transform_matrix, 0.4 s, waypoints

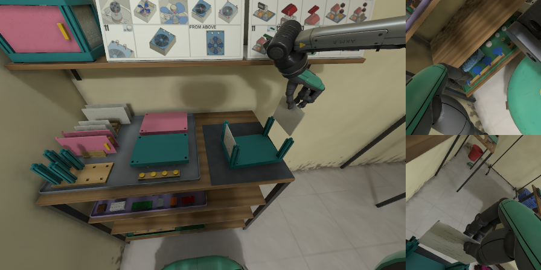R 518 -357 1033, -1 -10 -99, 0 -99 10, 0, tips 15 39 124, 24 52 125, 6 54 125, -11 43 56, -22 42 51. L 68 249 468, 4 6 -100, -99 10 -3, 96, tips 15 12 123, 21 -106 124, 4 -106 125, -13 -107 122, -28 -104 102. Base. Head -6 36. Camera 149 -9 1282, 71 -9 -70, -11 -99 2
right matrix: 1.000 -0.004 -0.009 0.518 -0.005 -0.995 -0.104 -0.357 -0.009 0.104 -0.995 1.033; gripper: 0.000; thumb: 0.015 0.039 0.124; index: 0.024 0.052 0.125; middle: 0.006 0.054 0.125; ring: -0.011 0.043 0.056; little: -0.022 0.042 0.051
left matrix: -0.097 -0.995 0.037 0.068 -0.993 0.099 0.063 0.249 -0.066 -0.030 -0.997 0.468; gripper: 0.096; thumb: 0.015 0.012 0.123; index: 0.021 -0.106 0.124; middle: 0.004 -0.106 0.125; ring: -0.013 -0.107 0.122; little: -0.028 -0.104 0.102
base: 0.000 0.000 0.000
head: -0.106 0.628

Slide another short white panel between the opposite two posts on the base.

right matrix: 1.000 0.006 -0.018 0.518 0.004 -0.994 -0.111 -0.357 -0.018 0.111 -0.994 1.031; thumb: 0.018 0.053 0.119; index: 0.022 0.045 0.123; middle: 0.006 0.048 0.122; ring: -0.011 0.043 0.055
